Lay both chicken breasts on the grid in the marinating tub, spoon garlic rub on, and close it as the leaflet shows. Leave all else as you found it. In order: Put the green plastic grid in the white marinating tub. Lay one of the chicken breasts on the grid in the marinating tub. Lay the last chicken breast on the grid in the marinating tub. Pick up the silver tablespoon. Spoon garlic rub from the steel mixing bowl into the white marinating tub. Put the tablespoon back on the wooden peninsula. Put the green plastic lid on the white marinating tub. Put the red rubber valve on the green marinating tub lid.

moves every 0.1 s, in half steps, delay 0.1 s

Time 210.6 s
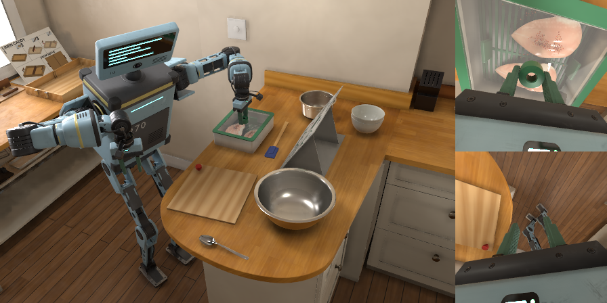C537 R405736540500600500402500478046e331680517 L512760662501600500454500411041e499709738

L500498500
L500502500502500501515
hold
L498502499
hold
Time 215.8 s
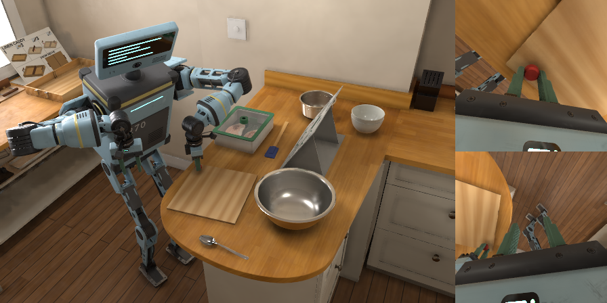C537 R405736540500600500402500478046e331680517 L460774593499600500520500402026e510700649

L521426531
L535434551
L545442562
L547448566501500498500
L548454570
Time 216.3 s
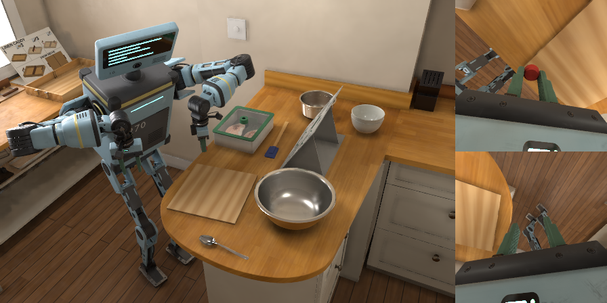C537 R405736540500600500402500478046e331680517 L469756605499600500520500402026e513691664

L550462574e510492603
L553476576e505500606
L553486579e499508609
L555492581
L555496581
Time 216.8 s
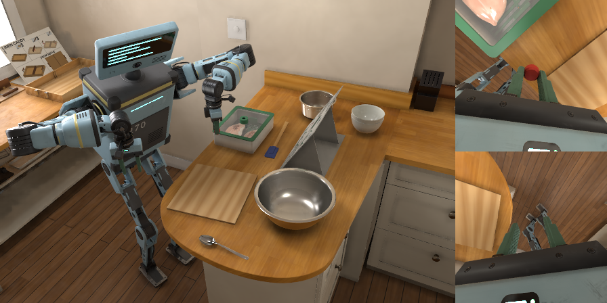C537 R405736540500600500402500478046e331680517 L483748626500600499520500402026e516690692

L555500581
L555500581
L556500579
L556500579
L555500581
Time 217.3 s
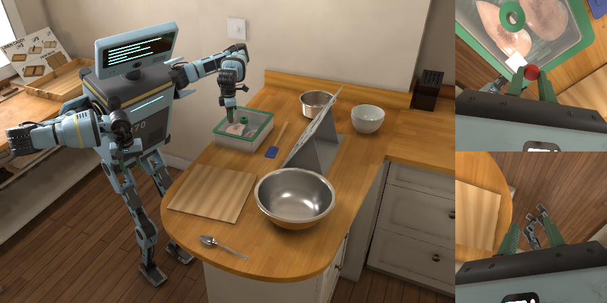C537 R405736540500600500402500478046e331680517 L498748648500600499520499402026e509699721

L550500574501498498500
L531500547
hold
hold
hold
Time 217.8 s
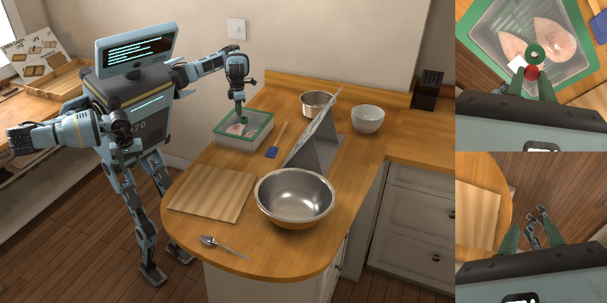C537 R405736540500600500402500478046e331680517 L506748660500600500521500402026e501706736

L517506501
L530510505
L525516505
L514518502
L506516500
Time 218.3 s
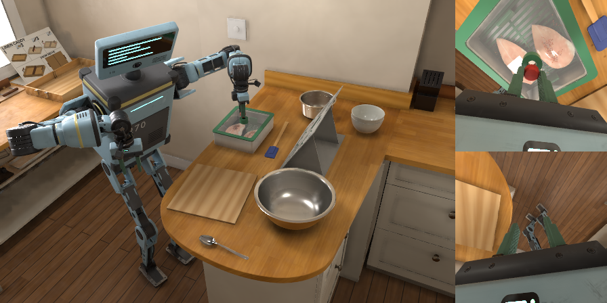C537 R405736540500600500402500478046e331680517 L511751661500600500521500402026e500707736

L500516500
L500516500
L500514500
L500510500
L500508500
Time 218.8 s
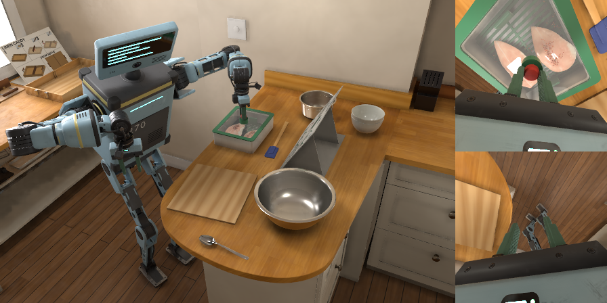C537 R405736540500600500402500478046e331680517 L512754661501600500521500402026e500707737

hold
hold
L498514499
L498520499
L500524500
L498526499
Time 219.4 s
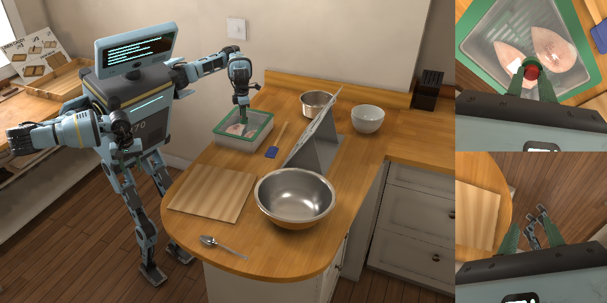C537 R405736540500600500402500478046e331680517 L512755661501600500521500402026e500707737

hold
hold
hold
hold
L498518499
L498510499
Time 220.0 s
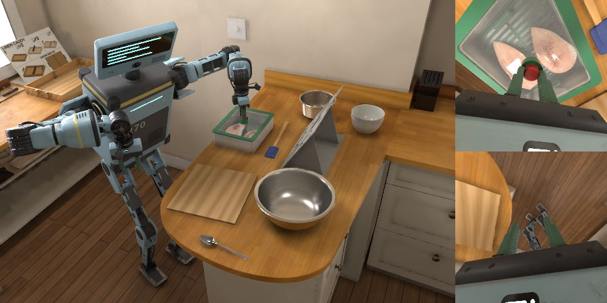C537 R405736540500600500402500478046e331680517 L512755661502600500521500402026e500708737

L498502499
L498494499
L498492499
hold
hold
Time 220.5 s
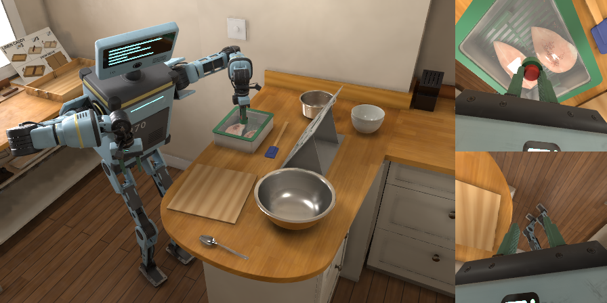C537 R405736540500600500402500478046e331680517 L512755661500600500521500402026e500708737

hold
L500498500
L500500500500500500524
L500502500
hold
hold
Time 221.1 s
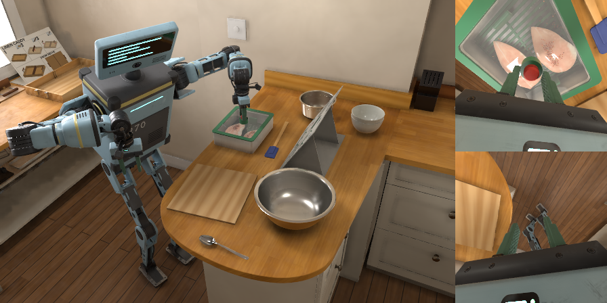C537 R405736540500600500402500478046e331680517 L512755661500600500521500402047e500707737

L500496500
L500468500
L499438502
L491428508
L481428516
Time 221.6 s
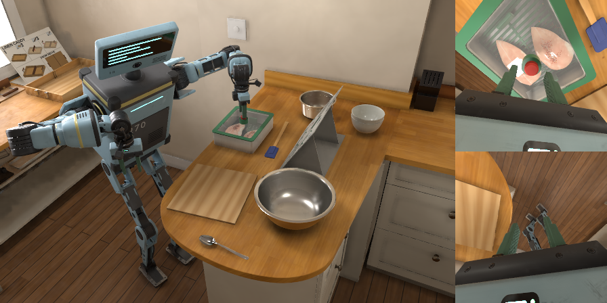C537 R405736540500600500402500478046e331680517 L512748661500600500521500402050e501706736

L470432529
L459436539
L454440545
L454446542
L471468528
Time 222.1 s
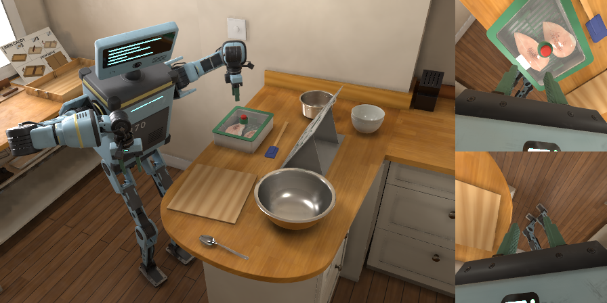C537 R405736540500600500402500478046e331680517 L503729669501600499521499402050e497705740

hold
hold
hold
hold
hold
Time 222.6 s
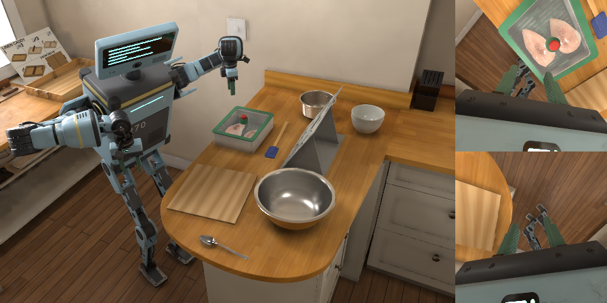C537 R405736540500600500402500478046e331680517 L499725673500600500521500402050e496706741

hold
hold
hold
hold
hold
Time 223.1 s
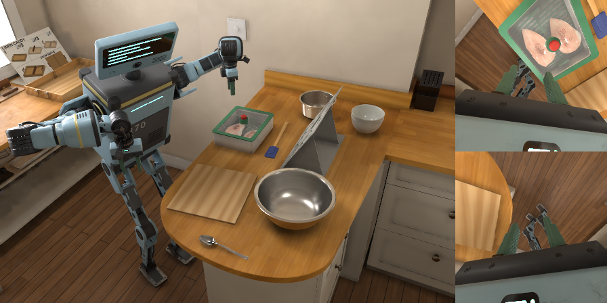C537 R405736540500600500402500478046e331680517 L499725673500600500521500402050e496706741

hold
hold
hold
hold
hold
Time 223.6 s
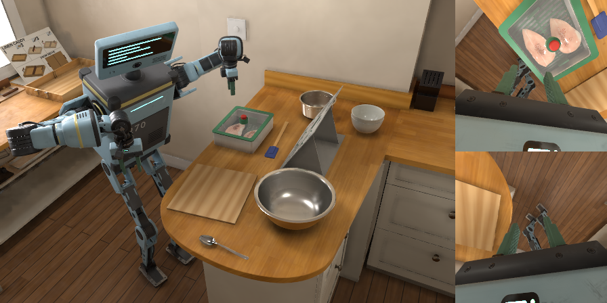C537 R405736540500600500402500478046e331680517 L499725673500600500521500402050e496706741

done
